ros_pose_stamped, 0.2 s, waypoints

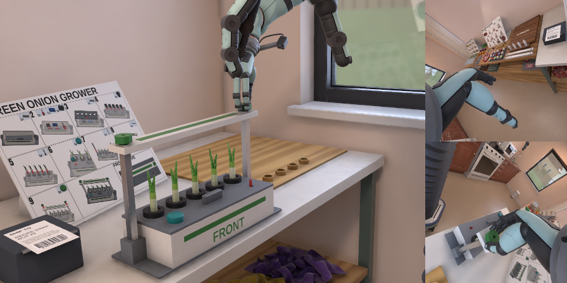R 323 -493 234, 0 0 -100, 53 85 0, 23, tips 12 21 104, 21 56 105, 6 58 105. L 457 115 383, 0 0 -100, -100 0 0, 81, tips 13 10 103, 18 -89 104, 3 -90 105. Base. Camera 613 518 421, -20 -95 -25, -97 22 -5
right_pose: {position: {x: 0.3232, y: -0.4931, z: 0.2343}, orientation: {x: 0.273, y: 0.962, z: -0.001, w: 0.001}}
right_gripper: {position: 0.0229}
right_thumb: {thumb_x: 0.0122, thumb_y: 0.0215, thumb_z: 0.1042}
right_index: {index_x: 0.0210, index_y: 0.0561, index_z: 0.1051}
right_middle: {middle_x: 0.0056, middle_y: 0.0578, middle_z: 0.1051}
left_pose: {position: {x: 0.4571, y: 0.1147, z: 0.3826}, orientation: {x: 0.707, y: -0.707, z: -0.001, w: 0.001}}
left_gripper: {position: 0.0806}
left_thumb: {thumb_x: 0.0127, thumb_y: 0.0103, thumb_z: 0.1033}
left_index: {index_x: 0.0178, index_y: -0.0890, index_z: 0.1043}
left_middle: {middle_x: 0.0035, middle_y: -0.0895, middle_z: 0.1052}
base: {forward: 0.0000, left: 0.0000, turn_left: 0.000}

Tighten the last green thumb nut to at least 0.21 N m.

right_pose: {position: {x: 0.3231, y: -0.4935, z: 0.2334}, orientation: {x: 0.274, y: 0.962, z: -0.001, w: 0.001}}
right_gripper: {position: 0.0392}
right_thumb: {thumb_x: 0.0121, thumb_y: 0.0130, thumb_z: 0.1042}
right_index: {index_x: 0.0201, index_y: 0.0657, index_z: 0.1051}
right_middle: {middle_x: 0.0056, middle_y: 0.0656, middle_z: 0.1051}
left_pose: {position: {x: 0.4574, y: 0.1146, z: 0.3823}, orientation: {x: 0.707, y: -0.707, z: 0.000, w: 0.001}}
base: {forward: 0.0003, left: 0.0002, turn_left: 0.000}
